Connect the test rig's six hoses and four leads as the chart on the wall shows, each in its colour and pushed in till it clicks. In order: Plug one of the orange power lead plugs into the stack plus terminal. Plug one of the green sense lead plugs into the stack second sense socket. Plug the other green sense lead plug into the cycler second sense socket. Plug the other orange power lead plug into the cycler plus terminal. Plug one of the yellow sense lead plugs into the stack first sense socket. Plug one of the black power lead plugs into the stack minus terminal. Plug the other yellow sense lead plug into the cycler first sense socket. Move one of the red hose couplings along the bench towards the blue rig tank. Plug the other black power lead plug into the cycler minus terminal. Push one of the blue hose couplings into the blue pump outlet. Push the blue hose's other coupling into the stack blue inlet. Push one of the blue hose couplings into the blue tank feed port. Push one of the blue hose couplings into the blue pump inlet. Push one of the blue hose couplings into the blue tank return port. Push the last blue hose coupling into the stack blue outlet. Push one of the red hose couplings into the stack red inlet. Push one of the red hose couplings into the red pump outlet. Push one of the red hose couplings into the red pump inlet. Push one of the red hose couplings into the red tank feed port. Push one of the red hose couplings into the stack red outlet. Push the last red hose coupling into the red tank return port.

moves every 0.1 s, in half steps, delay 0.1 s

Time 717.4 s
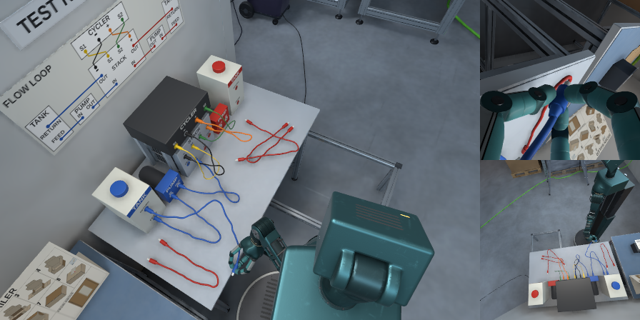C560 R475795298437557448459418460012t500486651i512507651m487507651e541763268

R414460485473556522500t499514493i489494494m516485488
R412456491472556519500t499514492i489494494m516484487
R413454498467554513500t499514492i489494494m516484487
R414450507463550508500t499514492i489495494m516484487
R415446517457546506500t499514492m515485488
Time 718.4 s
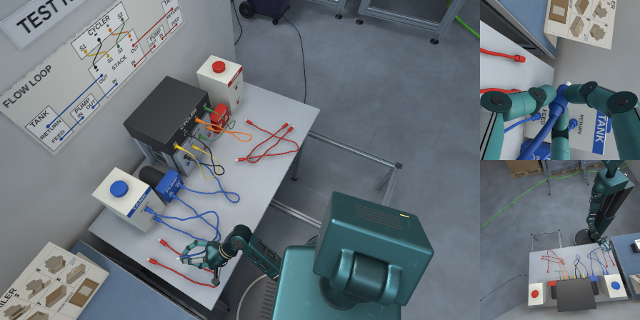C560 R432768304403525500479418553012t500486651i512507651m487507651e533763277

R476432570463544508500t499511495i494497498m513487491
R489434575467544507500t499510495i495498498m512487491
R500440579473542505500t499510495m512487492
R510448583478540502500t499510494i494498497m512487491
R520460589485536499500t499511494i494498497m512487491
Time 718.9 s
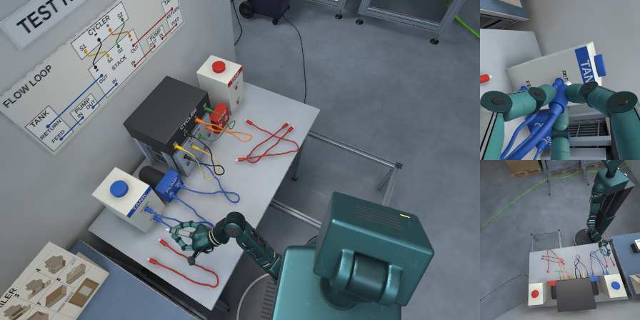C560 R426751323408524530510440579013t500486652i513507651m487507651e524762285

R528478591493530495500t499510495m512487492
R537498590502522490500t499510495i495498498m512487492
R545518585509514482500t499510495i495498498m512487492
R546536577519508477500t499511495i495498498m512487492
R543548567527504474500t499511495i494497498m511487492
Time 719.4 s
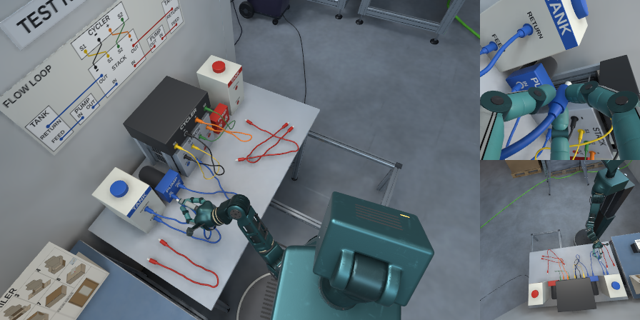C560 R434747347419531549525442577013t500486652i513508651m487507651e520759293

R539558557535502470500t499512494i492496496m513486490
R534564547542502467500t499514493i490495495m514485489
R528568538547504466500t499515492i488494494m516484488
R524570532550504469500t500514493i484490490m517490490
R521568529552502470500
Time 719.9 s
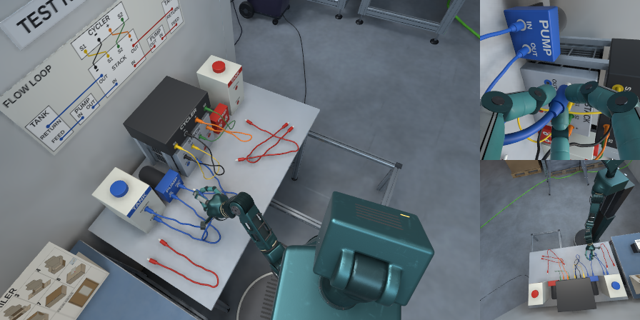C560 R444762362429533562507415553012t500486652i513507651m488507651e523761291

R517564523549500471500
R513552518540500479500
R508540512529502485500
R505520504516502491500
R500506500
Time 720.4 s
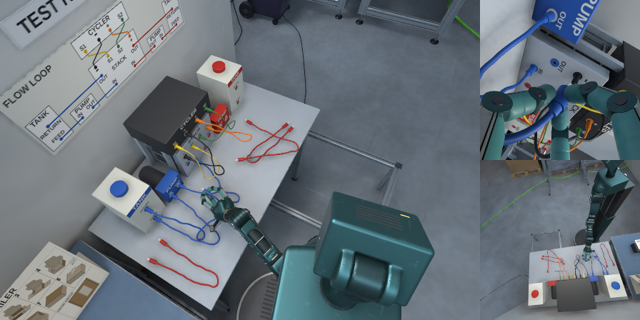C560 R448777369435521574488402517012t500486652i512507651m488507651e528763283

hold
hold
R500502500
R500512500e500512500
R500528500e500528500
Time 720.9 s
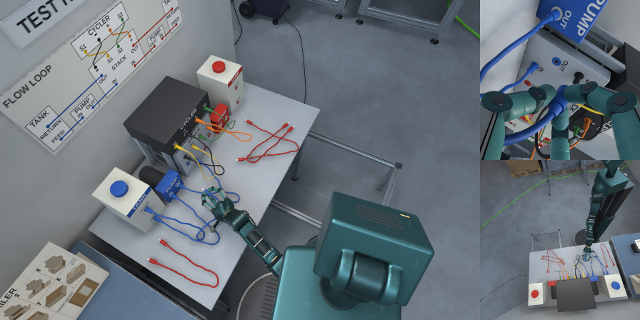C560 R448778369436520574487402515012t500486652i512507651m488507651e528763283

R500538500e500540500
R500538500e500542500
R500526500e500532500
hold
hold
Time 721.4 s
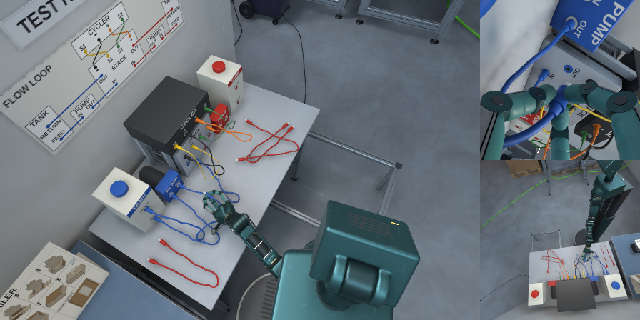C560 R448786369436520574487402515012t500486652i512507651m488507651e528771283

hold
hold
R492502521498498499500
R484502543496496499500t500519489i479488485m522487485
R478500560494494498500t500520489i478487485m524486484
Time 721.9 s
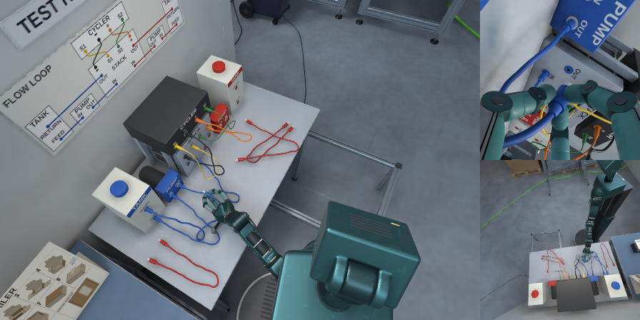C560 R447786372435521574486402515012t500486652i512507651m488507651e527771284

R476500566495494496500i477487484
R475500567495494496500
R473500567494494498500
R474500563494494498500
R474498559495496496500
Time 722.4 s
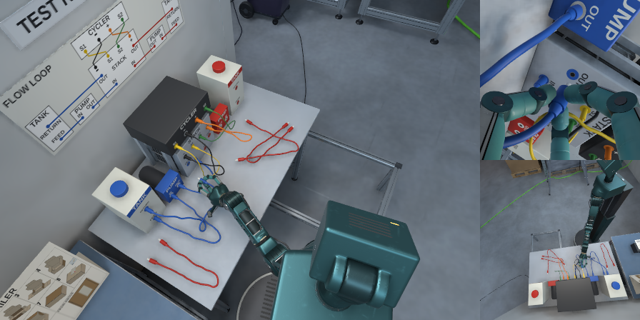C560 R440787389432525569483403519011t500486652i512507651m488507651e517766299

R476498553497498497500
R476500547
R479500539
R481498534
R490498520
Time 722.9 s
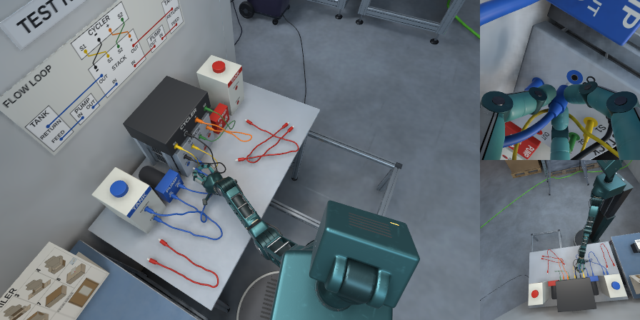C560 R434787401432528568482404521011t500486652i512507651m488507651e510759312

R497500507
hold
R500498500500498500500
hold
hold
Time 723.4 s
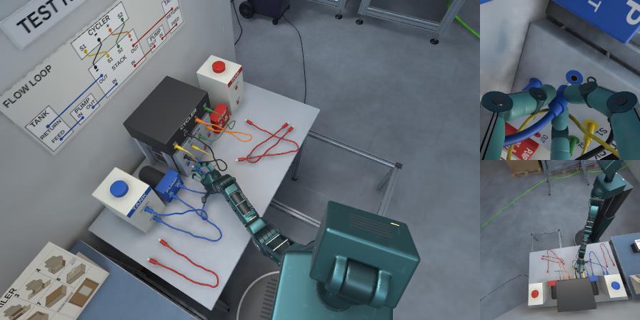C560 R433787403431528567481404521011t500486652i512507651m488507651e508757314

hold
R491500507
R484498513502498501500
R482498513
R486502510
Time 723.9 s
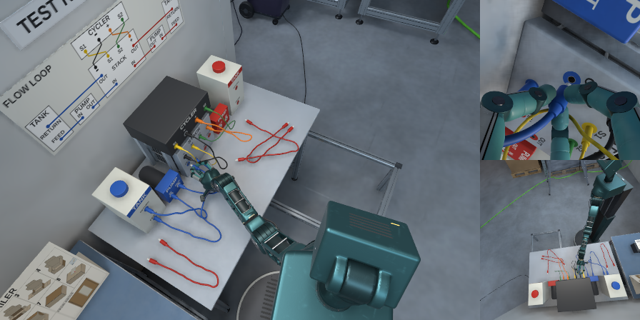C560 R431786404431527567482404520011t500486652i512507651m488507651e507755316

R486500508
R487500506
R488498504
R490498505
R492500505
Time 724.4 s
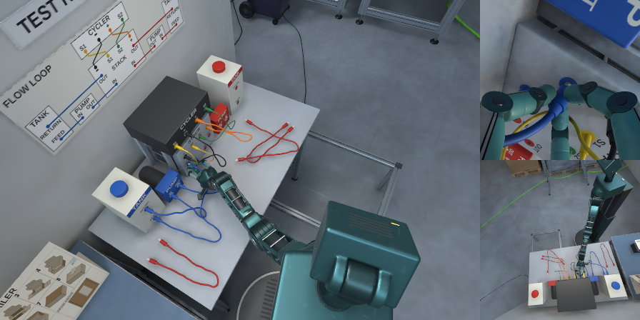C560 R428786406431527567482404520011t500486652i512507651m488507651e504753318

R494500504
hold
hold
R489500507t500525484i472484478m529483477
R483500511t500526483i471483476m531482475
R478500513
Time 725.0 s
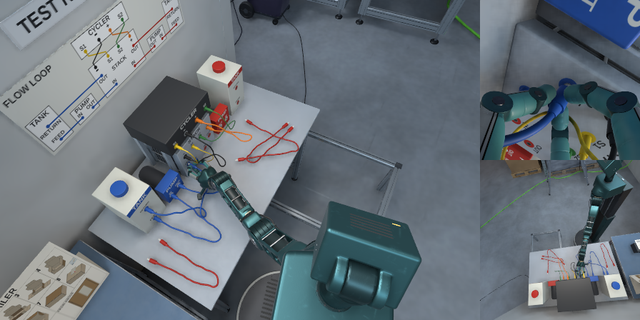C560 R428786406431527567482404520011t500486652i512507650m488507651e504752319

R478500513
R475502516
R472502517
R475502514
R475500510
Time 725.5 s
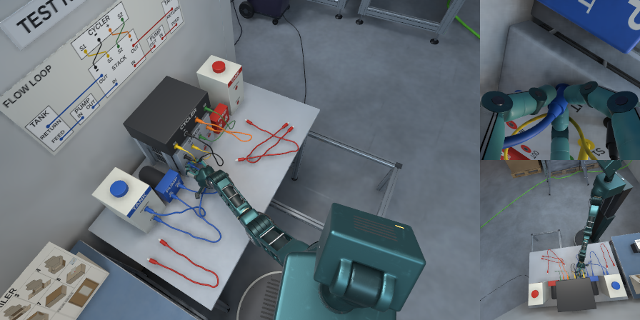C560 R425786407431527567482404520011t500487651i512507650m488507650e501749321

hold
R476498512
R478496513
R479498516
hold
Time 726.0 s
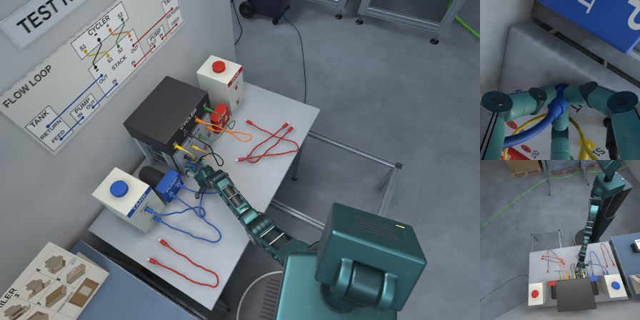C560 R425786407431528567482404521011t500487651i512507650m488507650e501749321

R479502518
R479504516
hold
R478506513
R476504512
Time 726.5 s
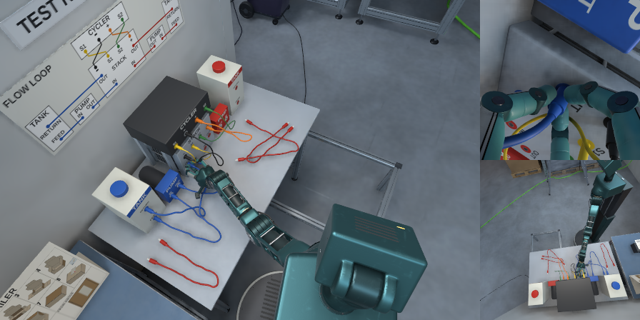C560 R425787408431527567482404520011t500487651i512507650m488507650e501748321

hold
R478502513
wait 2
R486500510
R494500504
R500500500
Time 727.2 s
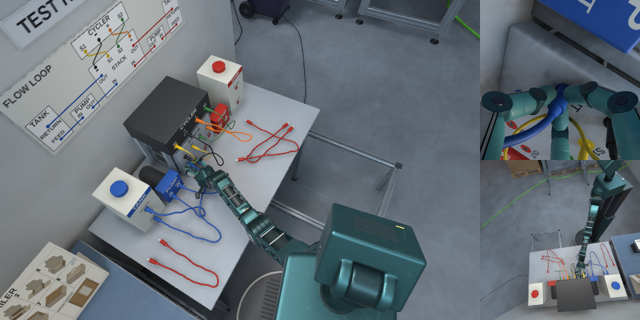C560 R425786408431527567482404520011t500487651i512507650m488507650e501749321

R506500496
R506500496
hold
hold
R501500498t500530480i466481471m535480470
R498500499t500530479m535480469
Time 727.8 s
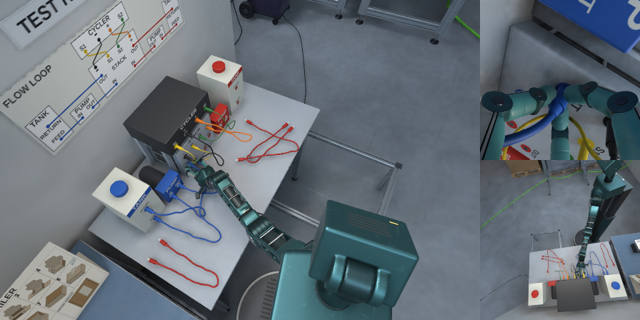C560 R426786407431527567482404520011t500487651i512507650m488507651e503750320

Rt500522486i474485480m527484479
Rt500505496i492495495m509495495
Rt500492501i506503502m494503502
Rt500491501i508505503m492505502
Rt500491501i509505503m492505502
